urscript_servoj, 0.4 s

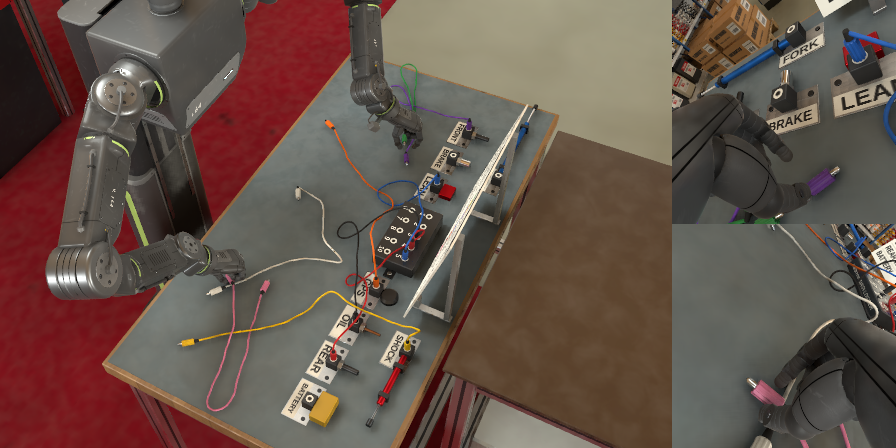R joints 59 65 -135 125 152 27 -105, 220 -183 18, 0 0 -100, 50 86 0, 9, tips 13 24 105, 13 55 105, 6 37 62, -8 34 56, -18 33 50. L joints 64 66 -114 112 12 -60 113, 423 337 52, 0 0 -100, -89 -46 0, 13, tips 13 -22 105, 13 -57 105, 5 -37 62, -9 -34 55, -17 -33 50. Torso joints 791. Base. Camera 900 -897 1381, -31 55 -78, 89 46 -3
servoj([1.0343, 1.1362, -2.3619, 2.1886, 2.6510, 0.4688, -1.8391]) # right
rq_move(226) # right
set_thumb([0.013, 0.024, 0.105]) # right
set_index([0.013, 0.055, 0.105]) # right
set_middle([0.006, 0.037, 0.062]) # right
set_ring([-0.008, 0.034, 0.056]) # right
set_little([-0.018, 0.033, 0.050]) # right
servoj([1.1238, 1.1558, -1.9927, 1.9525, 0.2159, -1.0386, 1.9741]) # left
rq_move(215) # left
set_thumb([0.013, -0.022, 0.105]) # left
set_index([0.013, -0.057, 0.105]) # left
set_middle([0.005, -0.037, 0.062]) # left
set_ring([-0.009, -0.034, 0.055]) # left
set_little([-0.017, -0.033, 0.050]) # left
set_torso([0.791])
set_base([0.000, 0.000, 0.0000])

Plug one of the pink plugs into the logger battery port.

servoj([1.0061, 1.1218, -2.3454, 2.1634, 2.6264, 0.4680, -1.8160]) # right
rq_move(231) # right
set_thumb([0.012, 0.026, 0.105]) # right
set_index([0.013, 0.052, 0.105]) # right
set_middle([0.005, 0.037, 0.062]) # right
set_thumb([0.013, -0.021, 0.104]) # left
set_index([0.012, -0.057, 0.105]) # left
set_little([-0.018, -0.033, 0.049]) # left
